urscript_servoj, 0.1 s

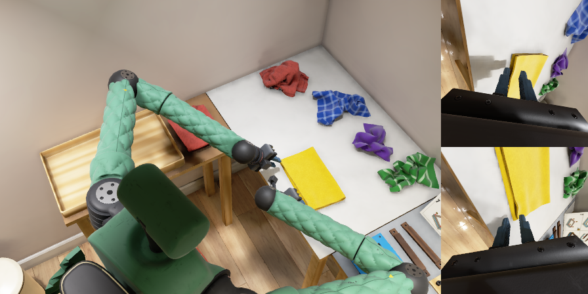R joints 69 33 -98 128 28 -107 27, 623 -65 54, 61 -28 -74, 67 -31 67, 20. L joints 81 50 -106 124 -150 53 -19, 714 120 56, 61 -28 -74, 67 -32 67, 20. Torso joints 685. Base. Camera -148 -445 1620, 40 41 -82, 67 -74 -4
servoj([1.2126, 0.5725, -1.7052, 2.2257, 0.4808, -1.8757, 0.4703]) # right
rq_move(209) # right
servoj([1.4076, 0.8755, -1.8542, 2.1589, -2.6216, 0.9297, -0.3281]) # left
rq_move(209) # left
set_torso([0.685])
set_base([0.000, 0.000, 0.0000])

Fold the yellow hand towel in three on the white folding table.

servoj([1.2195, 0.5869, -1.7029, 2.2020, 0.4818, -1.8422, 0.4494]) # right
servoj([1.4159, 0.8512, -1.8592, 2.1244, -2.6090, 0.9163, -0.3307]) # left
set_torso([0.688])
